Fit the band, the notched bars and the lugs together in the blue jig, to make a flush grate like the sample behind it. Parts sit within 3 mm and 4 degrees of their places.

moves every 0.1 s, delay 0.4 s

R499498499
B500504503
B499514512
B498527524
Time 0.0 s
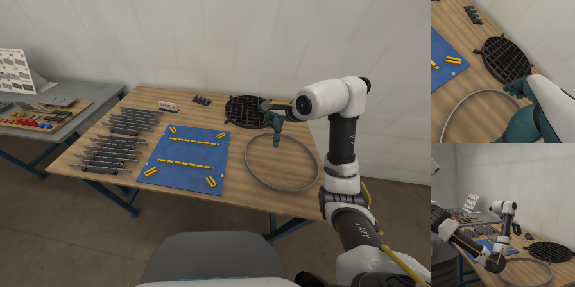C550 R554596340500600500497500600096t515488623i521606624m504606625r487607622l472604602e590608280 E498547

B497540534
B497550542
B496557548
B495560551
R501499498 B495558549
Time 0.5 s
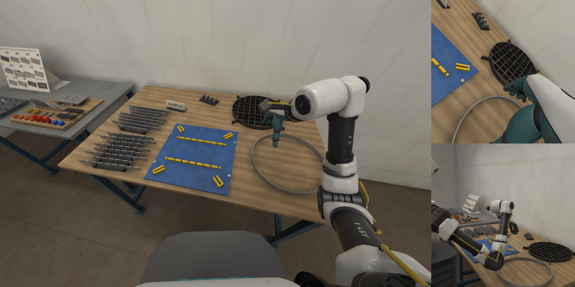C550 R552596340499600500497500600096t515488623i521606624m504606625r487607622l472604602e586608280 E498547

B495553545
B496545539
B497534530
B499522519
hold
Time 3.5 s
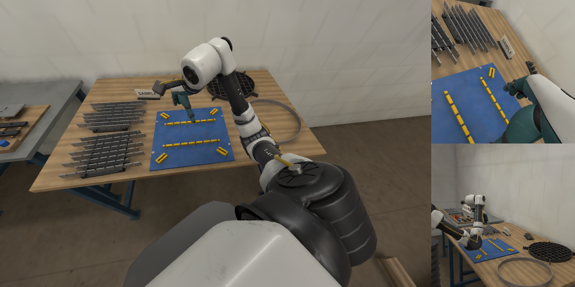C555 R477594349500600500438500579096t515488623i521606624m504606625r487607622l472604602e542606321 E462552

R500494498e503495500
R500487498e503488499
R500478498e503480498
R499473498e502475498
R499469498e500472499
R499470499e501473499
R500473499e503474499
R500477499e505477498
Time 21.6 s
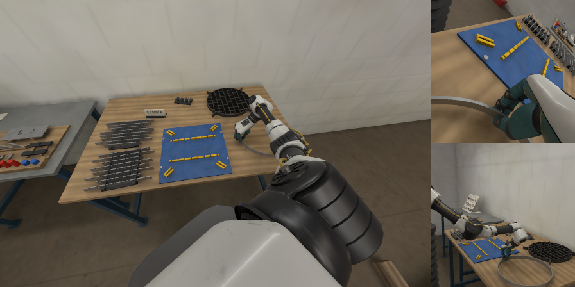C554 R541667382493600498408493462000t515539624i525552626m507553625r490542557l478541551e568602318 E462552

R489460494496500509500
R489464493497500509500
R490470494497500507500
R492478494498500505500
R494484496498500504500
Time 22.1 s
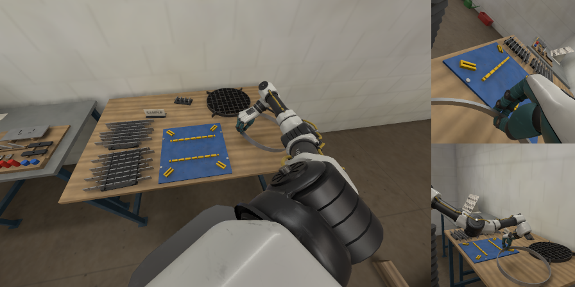C554 R538645381476597491411475463000t515538624i524551626m507552625r490543556l478542551e575594319 E462552

R497491497
R498494498
Rt503524490m499492495
hold
hold
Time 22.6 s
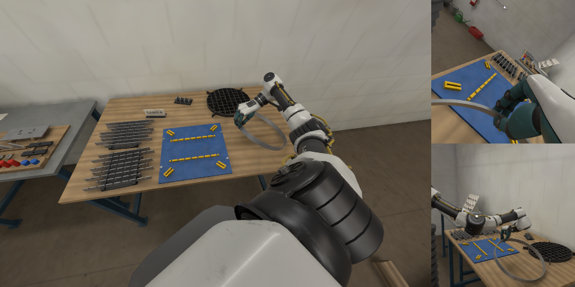C554 R535636379468594487413466464000t515538625i524551626m507552625r490543556l478542551e578591319 E462552

hold
hold
R499496497
R499495496
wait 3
R496497496
R491497494
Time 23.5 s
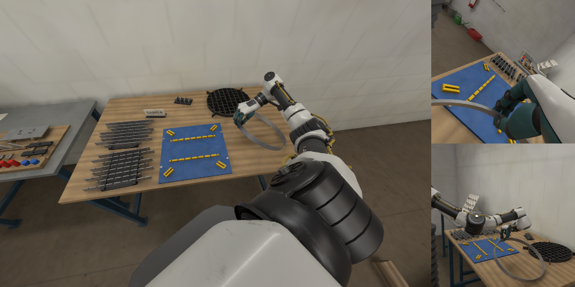C554 R534636379468594487413465464000t515538625i524551626m507552625r490543556l478542551e579591318 E462552

R482497490
R474496486501499500500
R466496483
R462496482
R459497483500501500500
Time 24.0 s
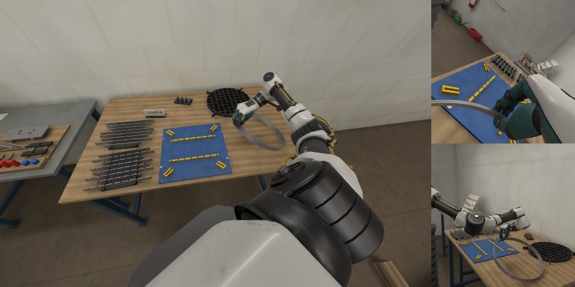C554 R531636377468594487413465464000t515538625i524551625m507552625r490543556l478542551e580591317 E462552

R459497484
R458497484500501501500
R458497486500502501500
R458497487
R457497488501502500500
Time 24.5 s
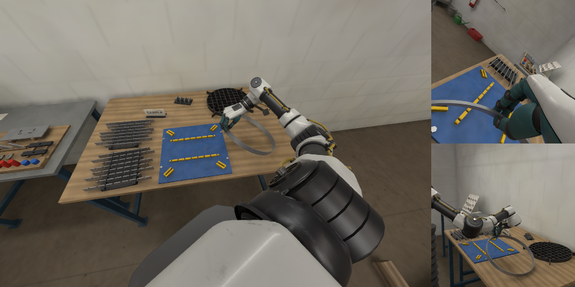C554 R513636369468594487413466464000t515538625i524551625m507552625r490543556l478542551e579597315 E462552

R456497489501503500500
R456496490500504500500
R456496492500504500500
R457496494501504500500
R460497495501504500500
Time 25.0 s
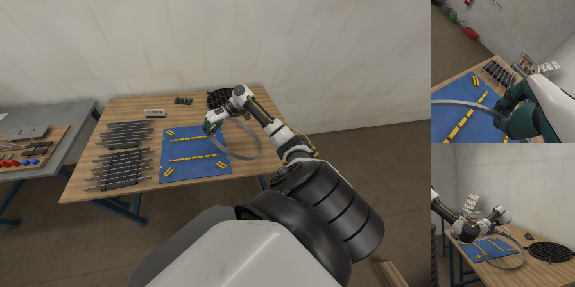C554 R492636364468594488412466467000t515538625i524551625m507552625r490543556l478542551e568608313 E462552

R465497497500503500500
R475497498500502500500
R484497498501502500500t504524489m499492496
R493497498
hold
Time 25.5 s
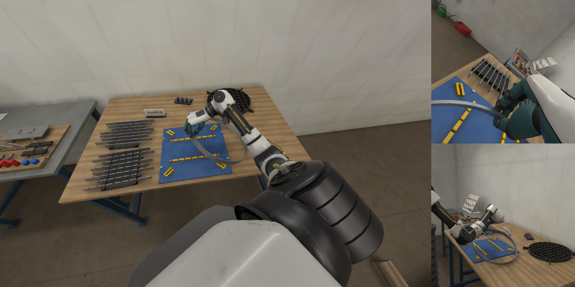C554 R472636362467594490410466473000t515538625i524551625m507552625r490543556l478542551e550617311 E462552

hold
R496497499
R491497499500501500500
R482496500500502500500
R475496501500504500500
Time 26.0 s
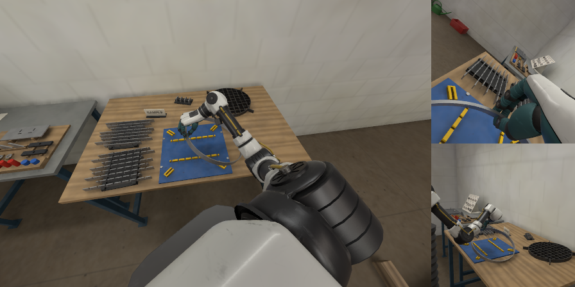C554 R468636362467594491410466474000t515538624i524551626m507552625r490543556l478542551e545619310 E462552

R466496502500505500500
R461496503501506500500
R460492504501506500500
R462491504501506500500
R468493502
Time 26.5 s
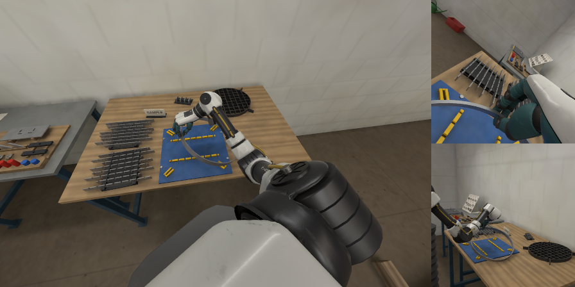C554 R458636363466594492409465479000t515538624i524551625m507552625r490543556l478542551e535620309 E462552

R473498499501502499500
R480507498501501496500
R484514497501501494500
R486521496501500493500
R486525496502500492500
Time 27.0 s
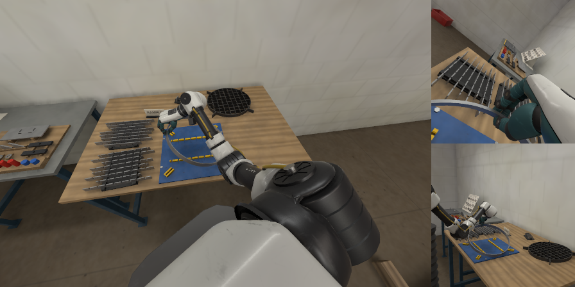C554 R441635365466594495407466485000t516538624i524551625m507552625r490543556l478542551e517619307 E462552

R486529496502500491500
R487531496502500491500
R488532496502500491500
R490531497502500491500
R492528498502500492500
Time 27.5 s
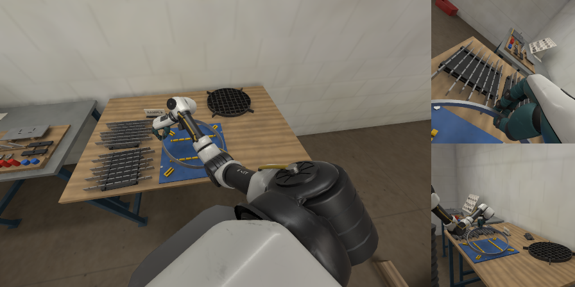C554 R434647364478598497404478485000t516538624i524551626m507552625r490543556l478542551e506617304 E462552

R494524498502500493500
R497516498502501495500
R498509498501500496500
R499503498501500498500
hold
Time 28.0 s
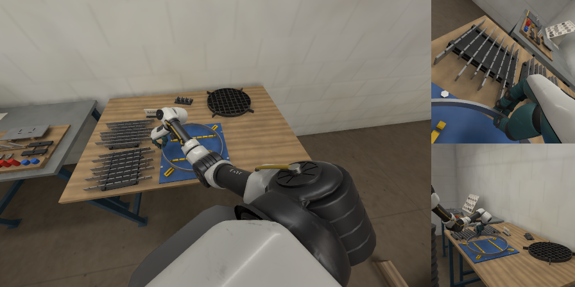C554 R430663364492600499401492485000t516539624i524551626m507552625r490543556l478542551e498613303 E462552

hold
hold
hold
hold
hold
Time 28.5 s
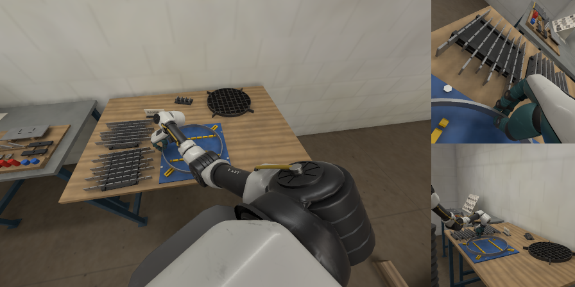C554 R430667363495600500401496485000t516539624i525552626m507552625r490543556l478542551e497612303 E462552

R501496500
hold
hold
hold
R501498499500500499500
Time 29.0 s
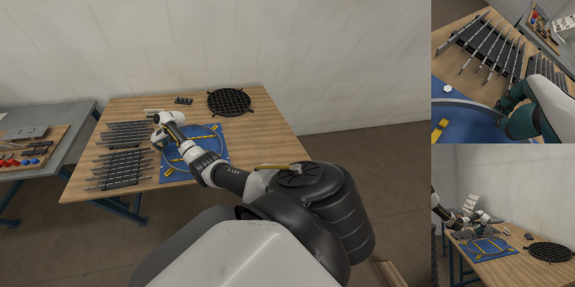C554 R430667363495600500401495485000t516539624i525552626m507553625r490543556l478542551e497612303 E462552

R502498499500500497500
R503499499501500496500
R503500499501500497500
hold
R501498499500500499500
hold
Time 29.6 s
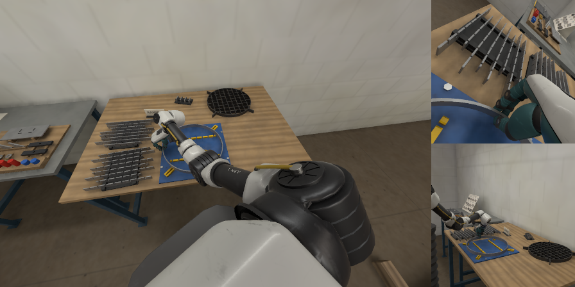C554 R431667364498600500401498485000t516539624i525552626m507553625r490543556l478542551e496612303 E462552

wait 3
R501497498
R501499498
R500501498
R500503499
R500503499
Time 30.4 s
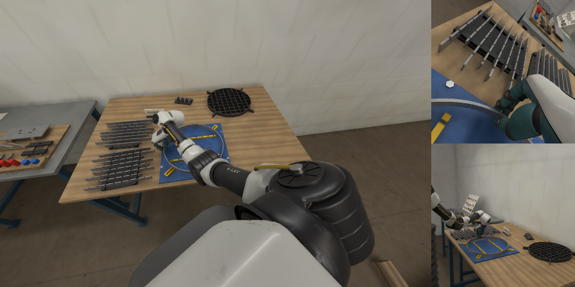C554 R431668364500600500401500485000t516539624i525552626m507553625r490543556l478542551e496611303 E462552

R500503499
R499502498
R499502498
R499501498
hold
